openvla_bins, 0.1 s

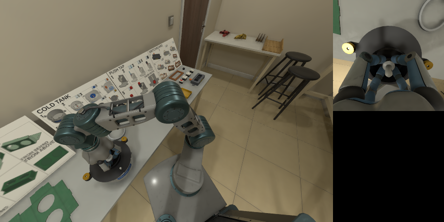R -270 221 522, 0 64 77, 91 -31 26, 26, tips 0 -22 157, 23 0 157, 0 23 158, -22 0 157. Base. Camera 679, 0 -64 -77

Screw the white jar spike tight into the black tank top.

128 128 128 128 123 121 18 128 125 129 132 128 130 128 132 130 124 128 130 128 128 128
